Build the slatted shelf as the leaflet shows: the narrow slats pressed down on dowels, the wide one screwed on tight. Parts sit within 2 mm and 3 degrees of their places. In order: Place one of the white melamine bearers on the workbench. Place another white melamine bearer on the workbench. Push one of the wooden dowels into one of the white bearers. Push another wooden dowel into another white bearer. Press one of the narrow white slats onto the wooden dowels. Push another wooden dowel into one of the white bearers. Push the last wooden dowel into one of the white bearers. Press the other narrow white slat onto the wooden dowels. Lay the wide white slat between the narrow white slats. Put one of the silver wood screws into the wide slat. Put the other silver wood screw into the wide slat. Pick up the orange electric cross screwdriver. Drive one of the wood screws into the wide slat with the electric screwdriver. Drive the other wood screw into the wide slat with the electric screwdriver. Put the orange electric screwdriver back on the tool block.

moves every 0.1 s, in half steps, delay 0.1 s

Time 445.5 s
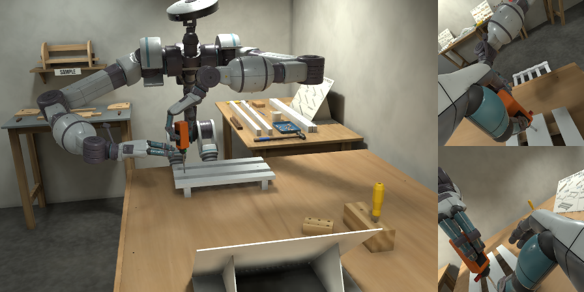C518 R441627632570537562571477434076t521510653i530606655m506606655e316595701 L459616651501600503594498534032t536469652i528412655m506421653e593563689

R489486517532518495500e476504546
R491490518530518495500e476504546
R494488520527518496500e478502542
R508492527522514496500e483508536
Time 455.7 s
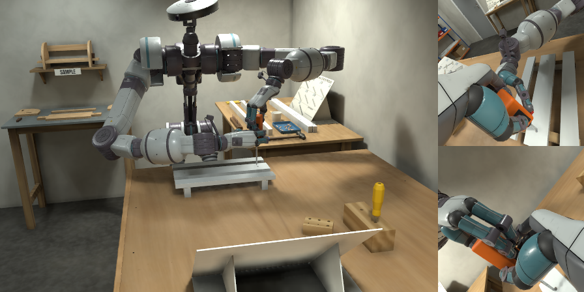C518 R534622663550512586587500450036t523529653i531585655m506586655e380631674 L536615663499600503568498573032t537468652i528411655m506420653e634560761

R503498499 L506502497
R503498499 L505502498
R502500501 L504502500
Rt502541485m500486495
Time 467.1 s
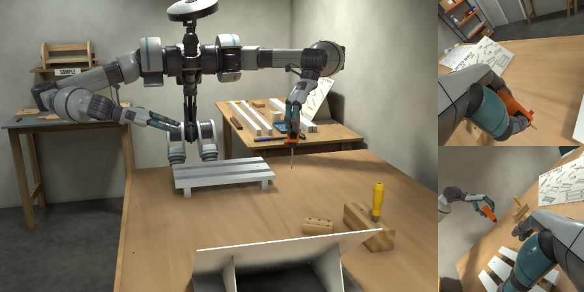C518 R444602645572542555560500420119t521486652i530629654m506630655e306586714 L567602614498600504547498588032t536468653i528412655m505419653e627557737

L563498416498484499500
L559502418499482497500t499462486e476498447
R500498500 L558498416497482496500
L558494416497484496500
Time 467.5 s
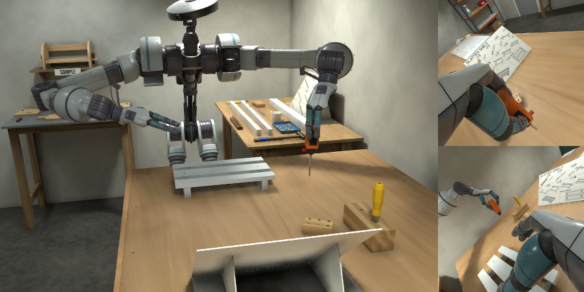C518 R444603645572542555560500420119t521486652i530629654m506630655e306586714 L580602597497600504536497593032t536468653i528412655m505419653e623557727

L558492416498484499500e464494440
L557500417498482499500
L559502414497482496500
L560502412497484496500t499463486e443496424
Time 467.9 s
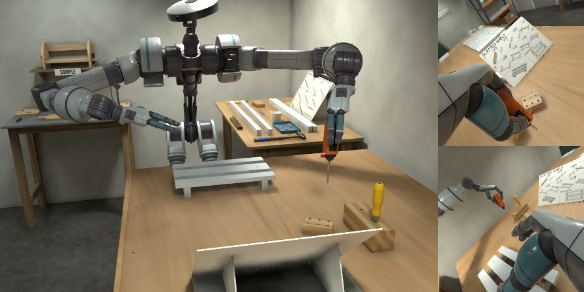C518 R444602645572542555561500420119t521486652i530629654m506630655e306586714 L592602579496600504525497597032t537468653i528412655m505420653e615556714

L560498412498484499500
L557494417498484499500
L550504431497486496500
L540510446498488495500
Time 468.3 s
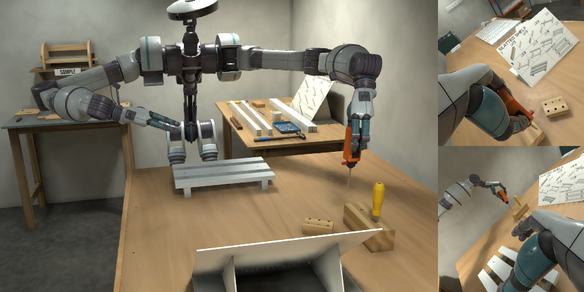C518 R444602645572542555561500420119t521486652i530629654m506630655e306585714 L604602561495600504514497599031t538468652i528412655m505420653e601556696

L528520465497492496500
L511530483
L505528496
hold
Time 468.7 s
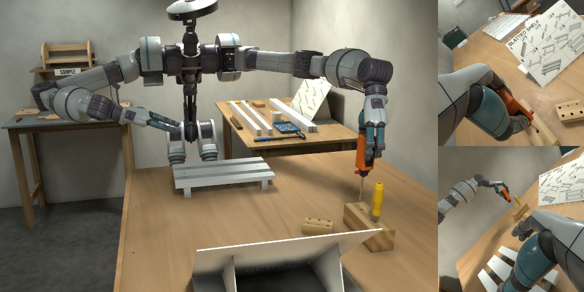C518 R444602645572542555561500420119t521486652i530629654m506630655e306585714 L610606553496600503508498600031t538468652i528412655m505420653e589557686

hold
hold
hold
hold
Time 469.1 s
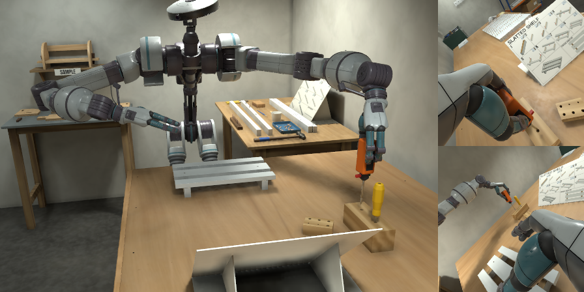C518 R444602645572542555560500420119t521486652i530629654m506630655e306585714 L610608553497600502508498600031t538468652i528412655m505420653e590558687

R500500500
L501498503t499463486
L501496503
hold
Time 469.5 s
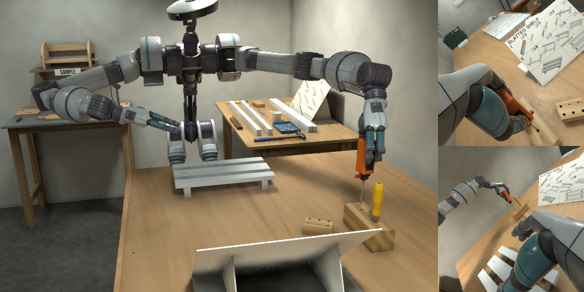C518 R444602645572542555560500420119t521486652i530629654m506630655e306585714 L610609553497600502508498600031t539468652i528412655m505420653e590558687

hold
hold
L499500502498500499500
L500502504496500498500
L499508506495500497500
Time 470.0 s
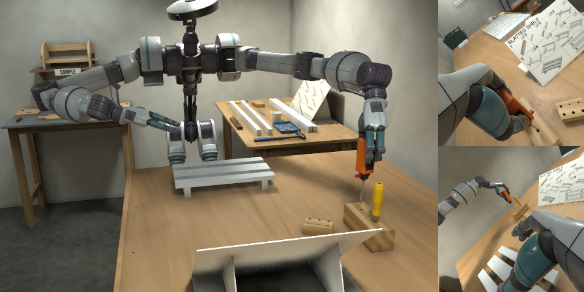C518 R444602645572542555560500420119t521486652i530629654m506630655e306585714 L610608553497600502508499600031t539467652i528412655m505421652e591558688

L499512506e524504519
L500514504498500499500
L497510501
L496504498
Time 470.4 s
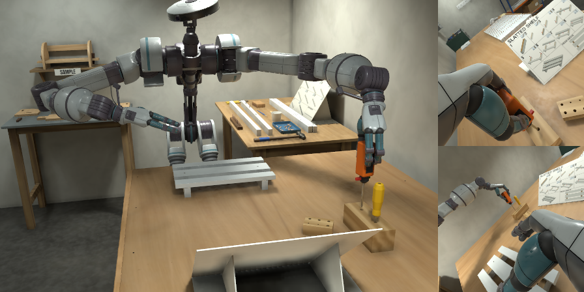C518 R444603645572542555560500420119t521486652i530629654m506630655e306586714 L611612554499600500508500600031t539467652i528412655m505421652e595560691

L500510500
hold
hold
hold
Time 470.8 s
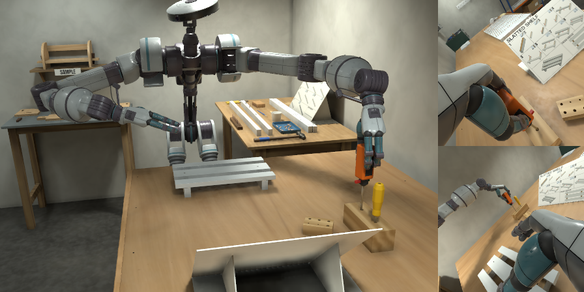C518 R444602645572542555560500420119t521486652i530629654m506630655e306586714 L610613554499600499508501600031t539467652i528412655m505421652e595561691

hold
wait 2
L500504500
L500510500
L499512502
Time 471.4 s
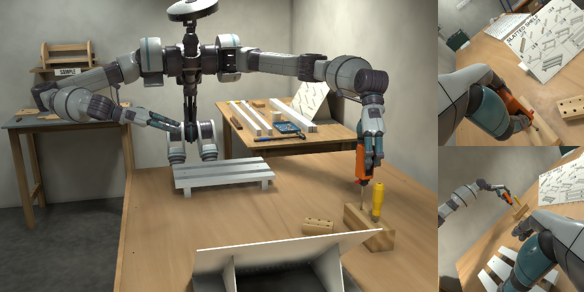C518 R444602645572542555560500420119t521486652i530629654m506630655e306586714 L610614554499600499508501600031t539467652i528412655m505421652e595561691

L497512501
L499516502
L502520501
L502520501
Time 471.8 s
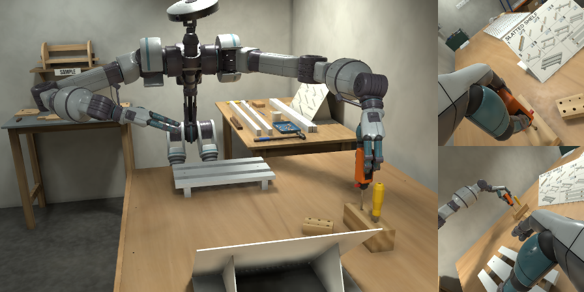C518 R444602645572542555560500420119t521486652i530629654m506630655e306586714 L610617554499600499508501600031t539467652i528412655m505421652e595563691

L500522500
L499524502
L499526502
L499524502
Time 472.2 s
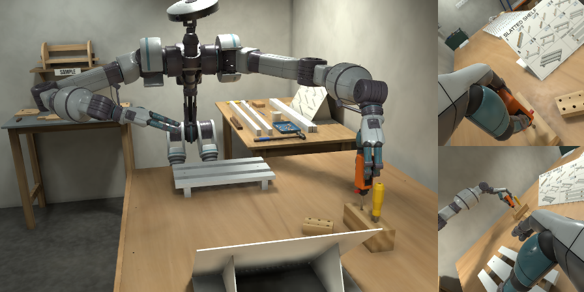C518 R444602645572542555560500420119t521486652i530629654m506630655e306586714 L610622554499600499508501600031t540467652i528412655m505421652e595566691

L500520500
L500516500
L499514502
L499508502
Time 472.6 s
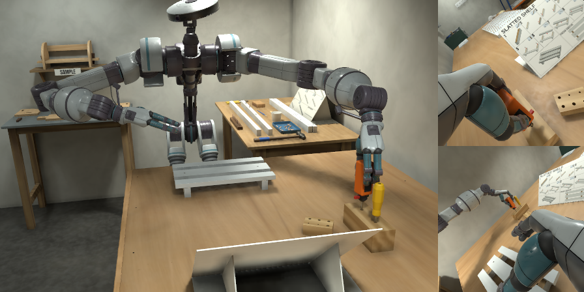C518 R444602645572542555560500420119t521486652i530629654m506630655e306586714 L610627554499600499508501600031t540467652i528412655m505421652e595568691

L500504500
Lt496463487i500530491
hold
hold
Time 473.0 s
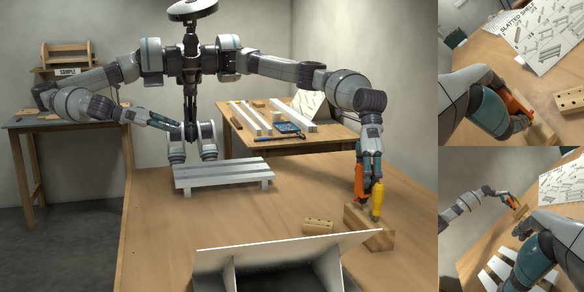C518 R444602645572542555560500420119t521486652i530629654m506630655e306586714 L610629554499600499508501600030t539467652i528412655m505421652e594569691

Lt494491498i500504499m500491500
Lt491523500i501488500m501489498
Li501486499
Lt497523499i501486499m501489498
